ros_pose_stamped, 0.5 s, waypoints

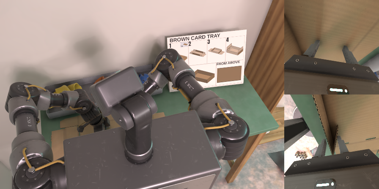R 339 -36 47, 0 0 -100, 100 -6 0, 36. L 459 75 17, -2 -26 -97, 100 -8 0, 76. Base. Camera -244 54 1203, 59 -14 -79, -25 -97 -2
right_pose: {position: {x: 0.3391, y: -0.0358, z: 0.0469}, orientation: {x: 0.729, y: 0.685, z: 0.001, w: 0.002}}
right_gripper: {position: 0.0362}
left_pose: {position: {x: 0.4594, y: 0.0754, z: 0.0169}, orientation: {x: 0.728, y: 0.672, z: -0.097, w: 0.090}}
left_gripper: {position: 0.0758}
base: {forward: 0.0000, left: 0.0000, turn_left: 0.000}

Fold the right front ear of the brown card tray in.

right_pose: {position: {x: 0.3521, y: -0.0694, z: 0.0455}, orientation: {x: 0.729, y: 0.685, z: 0.000, w: 0.000}}
right_gripper: {position: 0.0664}
left_pose: {position: {x: 0.4609, y: 0.0764, z: 0.0088}, orientation: {x: 0.727, y: 0.674, z: -0.096, w: 0.089}}
left_gripper: {position: 0.0759}
base: {forward: 0.0002, left: 0.0000, turn_left: -0.001}
